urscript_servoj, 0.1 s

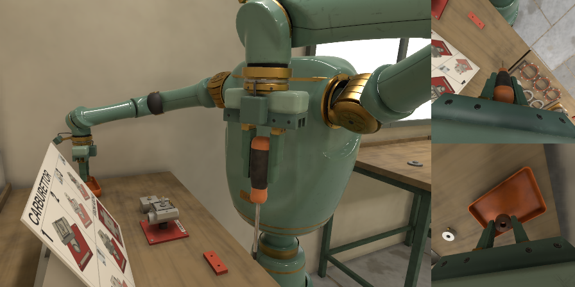R joints 61 68 -63 76 109 -98 -122, 465 -523 66, 0 0 -100, -39 -92 0, 34. L joints 144 58 -123 123 148 -104 110, 369 264 302, 0 1 -100, -34 94 0, 29. Torso joints 369. Base. Camera 671 564 444, -57 -79 -23, -81 58 3
servoj([1.0668, 1.1870, -1.0961, 1.3216, 1.9105, -1.7174, -2.1212]) # right
rq_move(175) # right
servoj([2.5123, 1.0054, -2.1383, 2.1533, 2.5810, -1.8122, 1.9250]) # left
rq_move(188) # left
set_torso([0.369])
set_base([0.000, 0.000, 0.0000])

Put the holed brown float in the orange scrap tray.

servoj([1.0655, 1.1729, -1.0960, 1.3026, 1.9028, -1.7123, -2.1293]) # right
rq_move(184) # right
servoj([2.5121, 1.0048, -2.1381, 2.1520, 2.5816, -1.8126, 1.9245]) # left
rq_move(255) # left
